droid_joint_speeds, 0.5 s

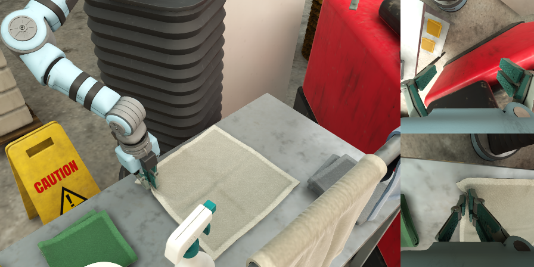R joints -28 63 93 68 -62 21, 220 -463 22, 3 10 -99, 35 93 10, 5. L joints 69 0 46 0 -115 0, 552 212 263, 0 0 -100, 0 100 0, 120. Torso joints 431. Camera 569 -896 714, -31 65 -70, 91 42 -1

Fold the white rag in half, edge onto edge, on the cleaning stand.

[-0.04, 0.11, 0.15, 0.01, -0.05, 0.17, 1.00, 0.00, 0.00, -0.01, 0.00, 0.00, 0.00, 0.00, 0.000]
